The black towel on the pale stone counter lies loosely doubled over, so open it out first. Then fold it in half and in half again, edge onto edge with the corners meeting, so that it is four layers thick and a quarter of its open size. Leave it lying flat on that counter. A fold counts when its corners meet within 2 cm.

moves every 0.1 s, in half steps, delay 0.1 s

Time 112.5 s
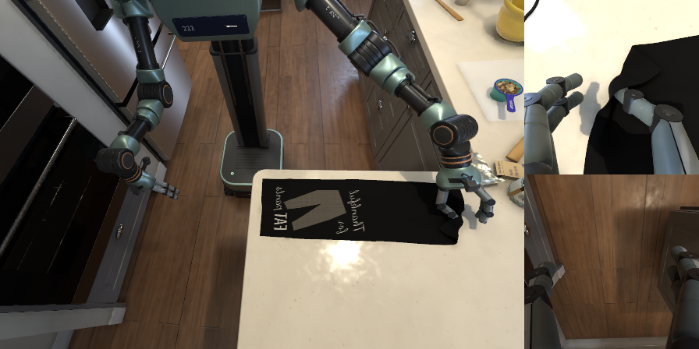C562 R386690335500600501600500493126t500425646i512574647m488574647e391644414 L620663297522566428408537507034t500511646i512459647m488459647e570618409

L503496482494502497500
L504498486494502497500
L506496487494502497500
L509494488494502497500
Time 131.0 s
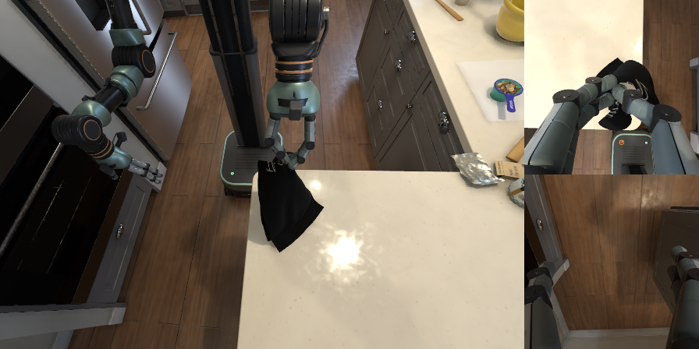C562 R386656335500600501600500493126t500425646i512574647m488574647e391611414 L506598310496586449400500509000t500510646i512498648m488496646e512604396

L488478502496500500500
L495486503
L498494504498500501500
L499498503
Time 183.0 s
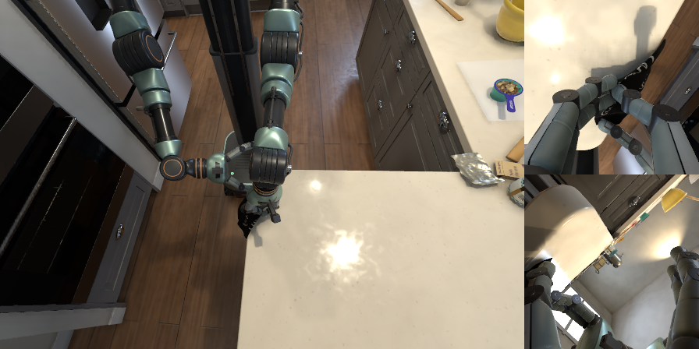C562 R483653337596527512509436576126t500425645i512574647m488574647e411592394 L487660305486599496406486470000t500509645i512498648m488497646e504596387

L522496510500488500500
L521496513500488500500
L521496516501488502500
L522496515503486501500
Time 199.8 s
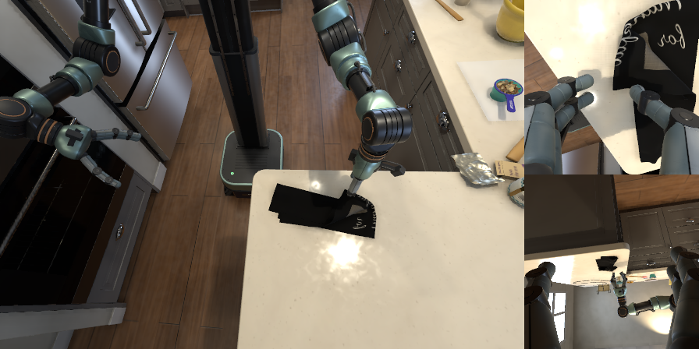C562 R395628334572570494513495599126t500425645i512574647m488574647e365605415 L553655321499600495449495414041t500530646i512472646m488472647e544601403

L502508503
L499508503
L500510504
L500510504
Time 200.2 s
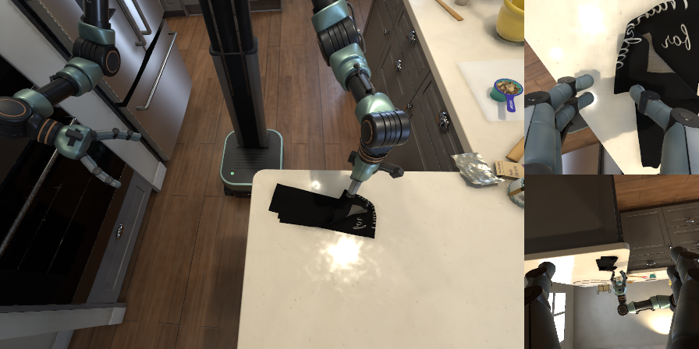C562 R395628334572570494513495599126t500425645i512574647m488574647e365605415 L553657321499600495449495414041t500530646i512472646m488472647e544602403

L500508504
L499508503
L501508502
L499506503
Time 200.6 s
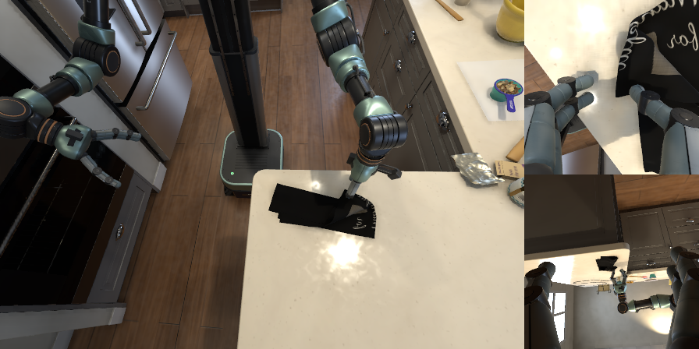C562 R395628334572570494513495599126t500425645i512574647m488574647e365605415 L553659321499600495449495414041t500530646i512472646m488472647e543602403

L499506503
L499504503
L501504502
L501504502
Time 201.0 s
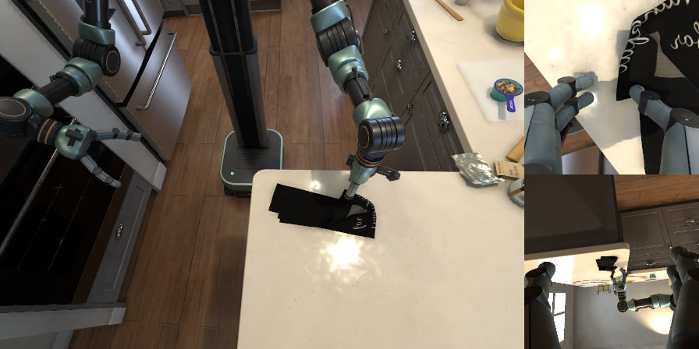C562 R395628334572570494513495599126t500425645i512574647m488574647e365605415 L553662321499600495449495414041t500530646i512472646m488472647e543602403

L499504503
L499504503
L499504503
L499504503
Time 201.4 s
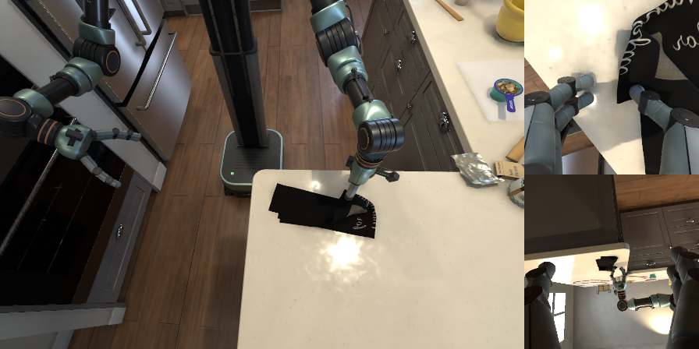C562 R395628334572570494513495599126t500425645i512574647m488574647e365605415 L553663321499600495449495414041t500530646i512472646m488472647e542602403

L500504504
L500506504
L499498503t500499499
hold
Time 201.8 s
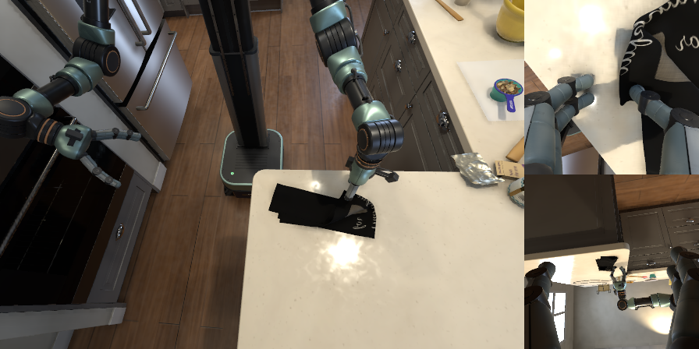C562 R395628334572570494513495599126t500425645i512574647m488574647e365605415 L553664321499600495449495414040t500530646i512472646m488472646e542602403

hold
hold
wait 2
Lt500496501i500504501m500505500
Lt500496500i500504500
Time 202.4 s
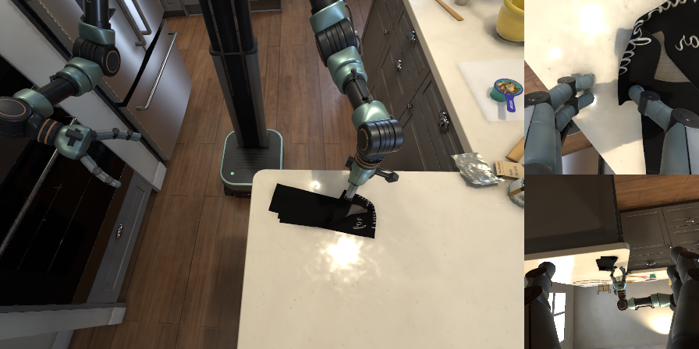C562 R395628334572570494513495599126t500425645i512574647m488574647e365605415 L553664321499600495449495414040t500529645i512472646m488472647e542602403

Lt500496500i500505500m500505500
Lt500495500i500505500m500505500
Lt500495500i500505500m500505500
Lt500495500i500505500m500505500
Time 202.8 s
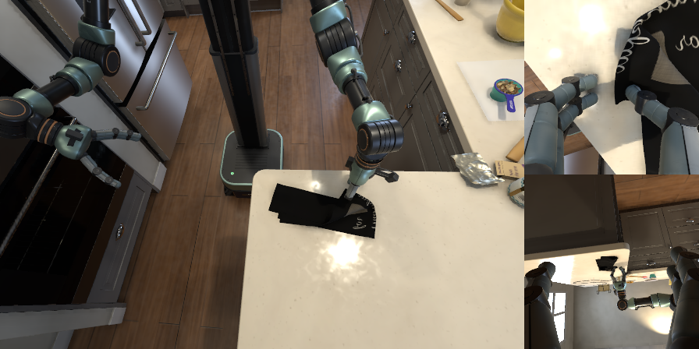C562 R395628334572570494513495599126t500425645i512574647m488574647e365605415 L553664321499600495449495414030t500524645i512477647m488477647e542602403

Lt500495500i500505500m500505500
Lt500495500i500505500m500505500
Lt500495500i500505500m500505500
Lt500495500i500505500m500505500
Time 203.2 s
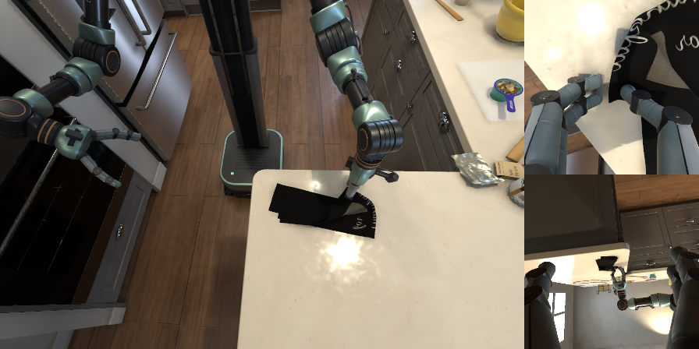C562 R395628334572570494513495599126t500425645i512574647m488574647e365605415 L553664321499600495449495414019t500518645i512482647m488483647e542602403

Lt500495500i500505500m500505500
Lt500495500i500505500m500505500
Lt500495500i500505500m500506500
L500500504t500495500i500505500m500506500
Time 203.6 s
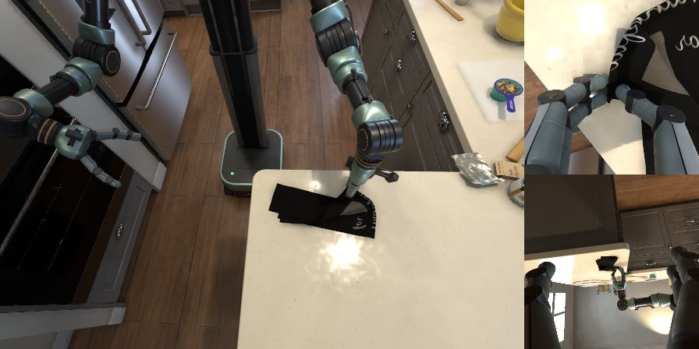C562 R395628334572570494513495599126t500425645i512574647m488574647e365605415 L553664321499600495449495414007t500512645i512488647m488488647e542602403

Lt500495500i500505500m500506500
L501502502t500495500i500505500m500506500
Lt500495500i500505500m500506500
Lt500494500i500506500m500507499
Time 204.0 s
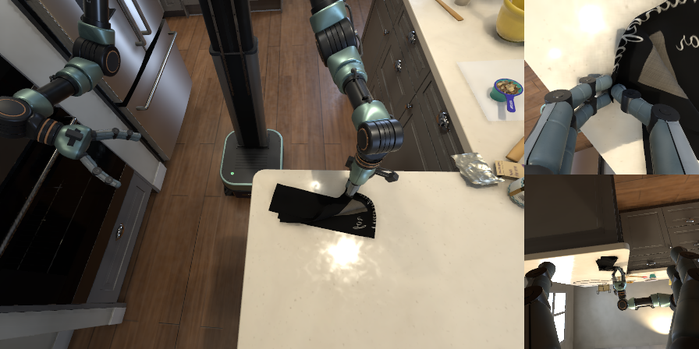C562 R395628334572570494513495599126t500425645i512574647m488574647e365605415 L553664321499600495449495414000t500508646i512493647m488493648e542602403

Lt500498499i500504499m500504498
L498504501t500493497i500505498m500507497
L497504499t500490495i500508496m500511495
L496502498t500488495i500509496
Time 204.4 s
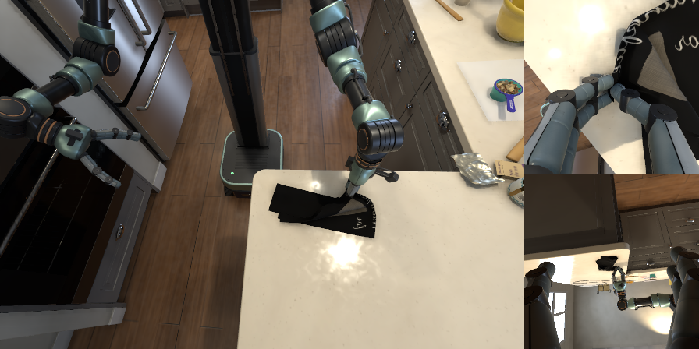C562 R395628334572570494513495599126t500425645i512574647m488574647e365605415 L553664321499600495449495414000t500507646i512494648m488494648e542602403

L496502498
L495502496
L495500496
L496502498
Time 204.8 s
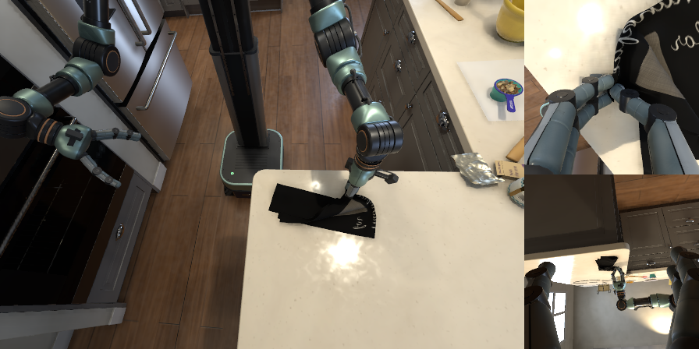C562 R395628334572569494513495599126t500425645i512574647m488574647e365605415 L553664320499600495449495414000t500507646i512495648m488494648e542602402

L496502498
L495500496
hold
L499502498
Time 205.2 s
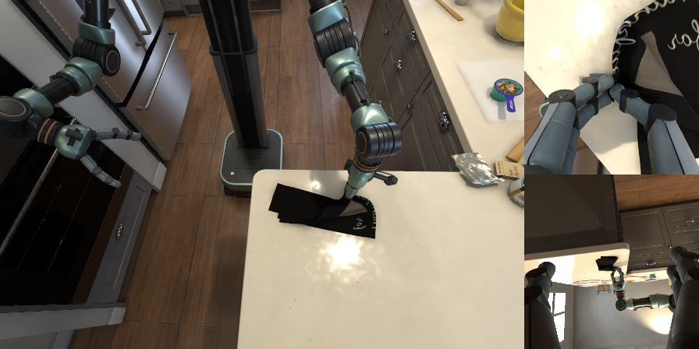C562 R395628334572570494513495599126t500425645i512574647m488574647e365605415 L552664319499600495449495414000t500507646i512495648m488494648e541601401

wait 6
L499500503
hold
hold
L499488503t500488495i500510496m500512495
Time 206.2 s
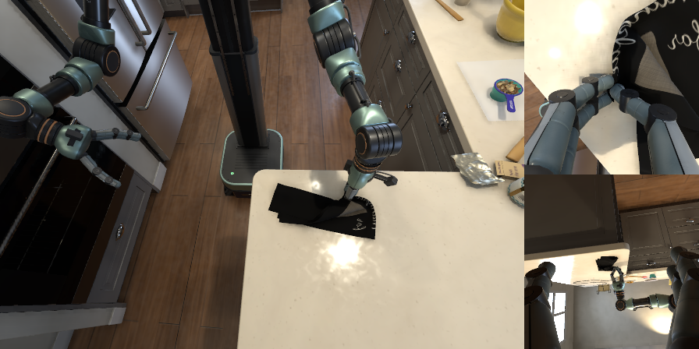C562 R395628334572570494513495599126t500425645i512574647m488574647e365605415 L552664319499600495449495414000t500507646i512495648m488494648e540601401

L502478503499502498500t500484492i500512494m500515493
L506470503499506498500i500513494
L507468505499508498500
L511468503497514499500
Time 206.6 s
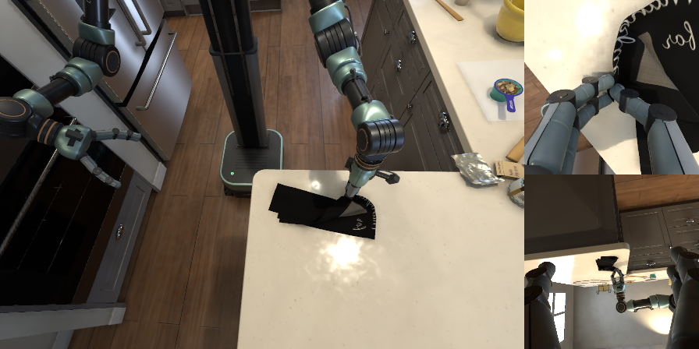C562 R395628334572570494513495599126t500425645i512574647m488574647e365605415 L552660319500600495448495415000t500507646i512495647m488495648e542601401

L514472504497518499500
L515474503497518499500
L514478504499518498500
L515480505499518498500
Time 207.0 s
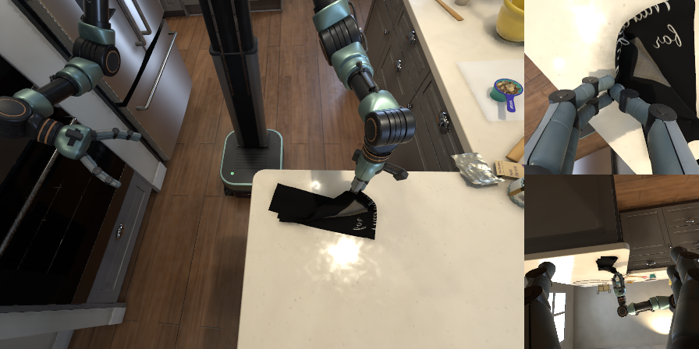C562 R395628334572570494513495599126t500425645i512574647m488574647e365605415 L555654319500600493438494422000t500507646i512495647m488495648e545600402

L516482504497518499500
L515484505497518499500
L515484505497520499500
L513484506497520499500
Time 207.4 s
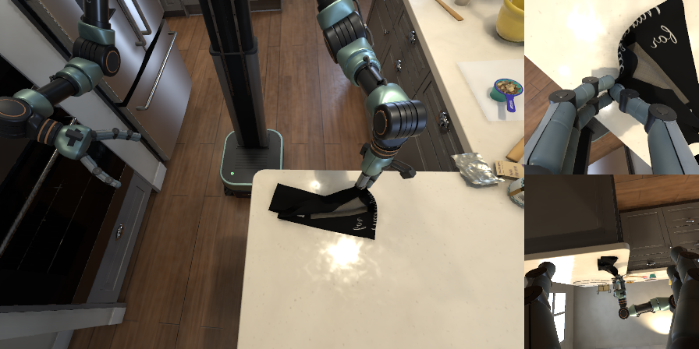C562 R395628334572570494513495599126t500425645i512574647m488574647e365605415 L559650320500600492427494431000t500507646i512495647m488495648e548599403

L511484507499520498500
L511486507499518498500
L513486506497518499500
L511486507496518498500
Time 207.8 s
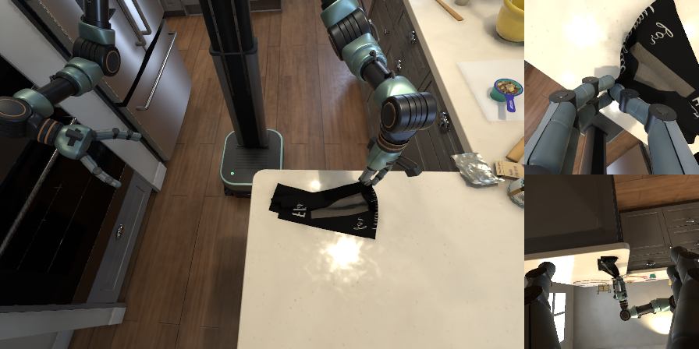C562 R395628334572570494513495599126t500425645i512574647m488574647e365605415 L562647320499600490418494443000t500507646i512495647m488495648e551598405

L510488506498518497500
L510490506499518498500
L510488506499520498500
L508488507499518498500
